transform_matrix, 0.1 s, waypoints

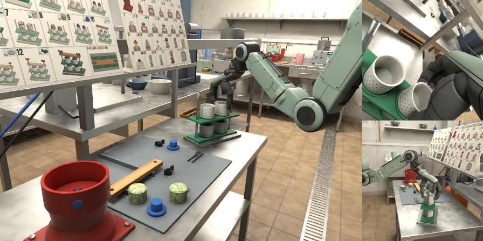R 457 -417 155, -11 -11 -99, 74 -67 0, 53, tips 19 19 149, 31 91 150, 8 91 150, -14 51 68. Base. Camera 424 715 442, 17 -93 -31, -98 -19 4
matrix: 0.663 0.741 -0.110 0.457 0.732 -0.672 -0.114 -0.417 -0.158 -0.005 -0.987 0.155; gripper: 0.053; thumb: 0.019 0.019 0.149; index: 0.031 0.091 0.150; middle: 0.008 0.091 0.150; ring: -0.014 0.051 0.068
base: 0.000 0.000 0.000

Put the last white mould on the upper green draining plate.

matrix: 0.663 0.741 -0.109 0.456 0.732 -0.672 -0.114 -0.417 -0.158 -0.004 -0.987 0.151; gripper: 0.039; thumb: 0.020 0.033 0.147; index: 0.031 0.084 0.149; middle: 0.008 0.085 0.148
base: 0.000 0.000 0.001
